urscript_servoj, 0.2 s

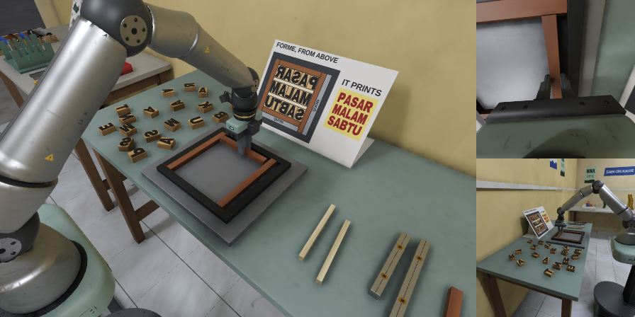R joints 6 42 6 88 -5 50 -89, 622 -24 43, 0 0 -100, 100 0 0, 19. Torso joints 485. Base. Camera 112 -466 587, 55 51 -66, 67 -74 -1
servoj([0.1078, 0.7409, 0.0991, 1.5384, -0.0926, 0.8665, -1.5485])
rq_move(212)
set_torso([0.485])
set_base([0.000, 0.000, 0.0000])

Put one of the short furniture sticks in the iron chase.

servoj([0.1160, 0.7507, 0.1041, 1.5338, -0.0874, 0.8649, -1.5566])
rq_move(179)
